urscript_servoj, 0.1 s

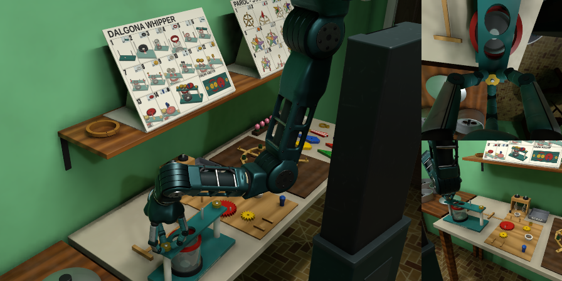R joints -74 6 100 -40 -99 -104, 239 306 940, 0 0 -100, -98 19 0, 19, tips 0 -16 151, 15 9 151, -17 10 152. Torso joints 832. Base. Camera -525 797 1698, 68 -57 -45, -64 -77 0
servoj([-1.2949, 0.1056, 1.7494, -0.7019, -1.7302, -1.8204])
rq_move(223)
set_thumb([0.000, -0.016, 0.151])
set_index([0.015, 0.009, 0.151])
set_middle([-0.017, 0.010, 0.152])
set_torso([0.832])
set_base([0.000, 0.000, 0.0000])

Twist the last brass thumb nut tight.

servoj([-1.2916, 0.1155, 1.7407, -0.7051, -1.7451, -1.8040])
rq_move(209)
set_thumb([-0.001, 0.013, 0.132])
set_index([-0.024, -0.007, 0.119])
set_middle([0.025, -0.013, 0.114])
set_base([0.000, 0.000, 0.0003])
